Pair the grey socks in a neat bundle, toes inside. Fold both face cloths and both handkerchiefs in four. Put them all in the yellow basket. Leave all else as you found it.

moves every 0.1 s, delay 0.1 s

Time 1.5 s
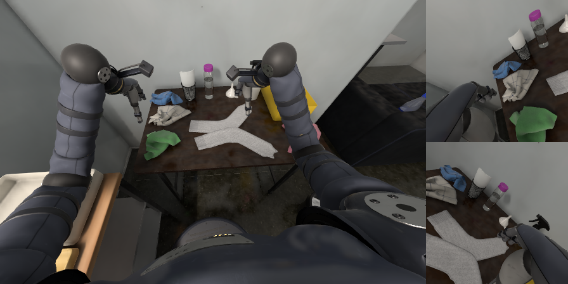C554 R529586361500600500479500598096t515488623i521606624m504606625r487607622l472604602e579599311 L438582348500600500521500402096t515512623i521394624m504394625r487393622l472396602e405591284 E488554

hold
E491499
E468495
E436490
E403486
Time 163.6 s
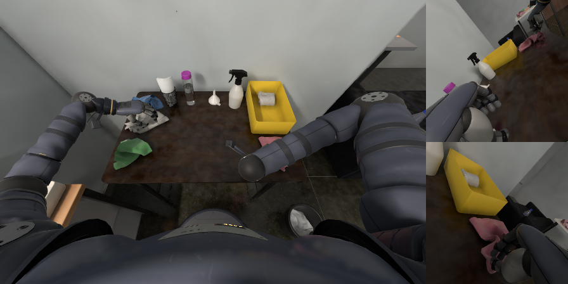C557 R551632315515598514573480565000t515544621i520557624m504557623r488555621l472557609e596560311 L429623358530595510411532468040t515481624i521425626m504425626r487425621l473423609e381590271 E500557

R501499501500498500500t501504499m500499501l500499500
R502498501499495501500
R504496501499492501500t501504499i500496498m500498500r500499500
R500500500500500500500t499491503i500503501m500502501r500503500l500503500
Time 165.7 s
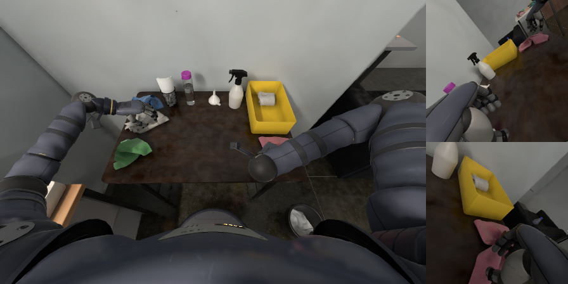C557 R553630316510599512559484579026t515526624i521567625m504567625r488567621l472569610e606553305 L429623358530595510411532468040t515481624i521425626m504425626r487425621l473423609e381590271 E500557

R509495502497485502500e530487476
R509495502497485502500t500497500i500503500m500503500r500503500l500503500e532493470
R509496502498485502500t500497500i500502500m500502500r500502500e532497466
R508496502498485501500t500496500i500504500m500504500r500504500l500504500e530499465
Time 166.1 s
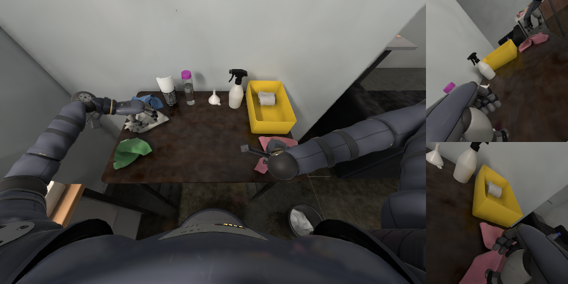C557 R557627317505599509539489591036t515521624i521572625m504572625r488573621l472575610e620549292 L429622358530595510411532468040t515481624i521425626m504425626r487425621l473423609e381589271 E500557

R509498502498485501500t500496500e527500463
R509498502498485501500m500503500e526500461
R509498501498484501500e523501459
R509498501499484501500e521502458
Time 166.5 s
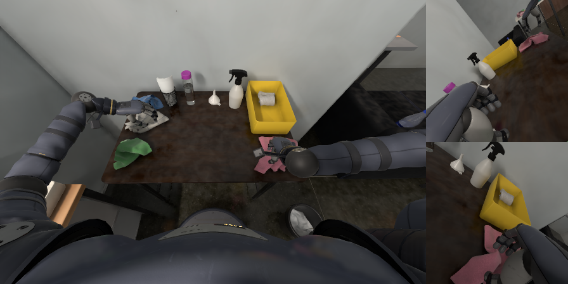C557 R560627318502600507520493598043t515518624i521576625m504576625r488576621l472578610e629549280 L429622358530595510411532468040t515481624i521425626m504425626r487425621l473423609e381590271 E500557

R510499501499485500500e516503462
R511500501499485500500e513503463
R510500501498485500500
R510500500498485500500
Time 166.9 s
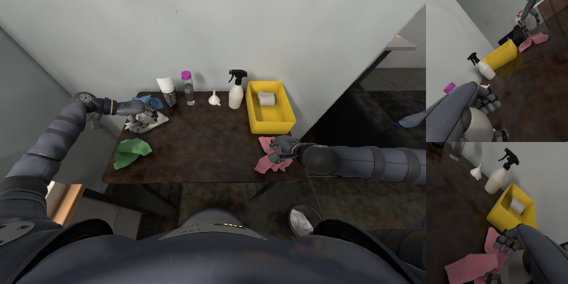C557 R564626319500600505496495600044t515517624i521576625m504577625r488577621l472578610e636550263 L429623358530595510411532468040t515481624i521425626m504425626r487425621l473423609e381590271 E500557

R511501501499485500500
R512501500499485500500
R512501500499484500500
R512501501499484500500
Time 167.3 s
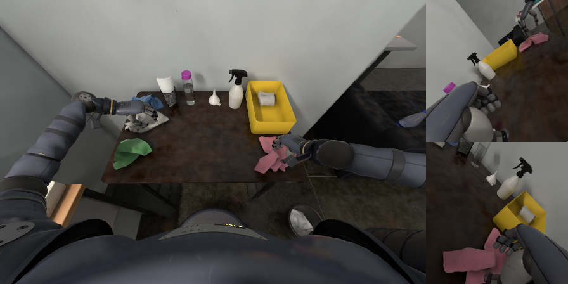C557 R570627319500600502470498595044t515517624i521576625m504577625r488577621l472578610e639550249 L429622358530595510411532468040t515481624i521425626m504425626r487425621l473423609e381590271 E500557

R512502501499485500500
R512503501499485499500
R512503500499485499500
R511502500500486500500
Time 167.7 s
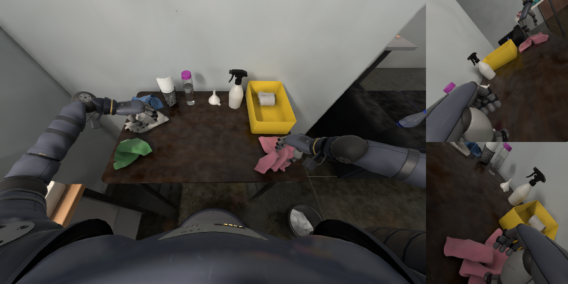C557 R575628319500600501451499587044t515517624i521576625m504577625r488577621l472578610e640550245 L429622358530595510411532468040t515481624i521425626m504425626r487425621l473423609e381590271 E500557

R509502500500489500500
R506502500500492499500
hold
hold
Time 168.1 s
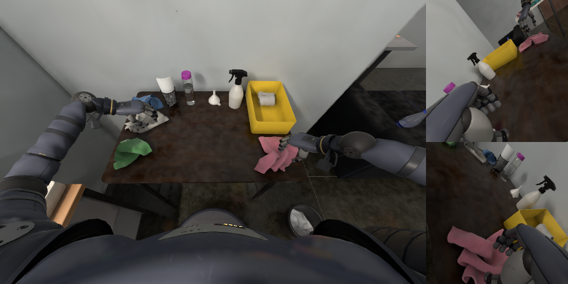C557 R579628319500600501436500577044t515517624i521576625m504577625r488577621l472578610e640550243 L429622358530595510411532468040t515481624i521425626m504425626r487425621l473423609e381590271 E500557

hold
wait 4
R501500500
hold
R500500500
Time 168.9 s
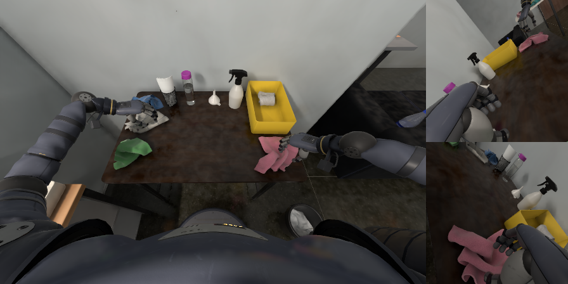C557 R579629319500600501436500577044t515517624i521576625m504577625r488577621l472578610e640550243 L429622358530595510411532468040t515481624i521425626m504425626r487425621l473423609e381590271 E500557

hold
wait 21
Re500499501
Re500499501
Re499521490
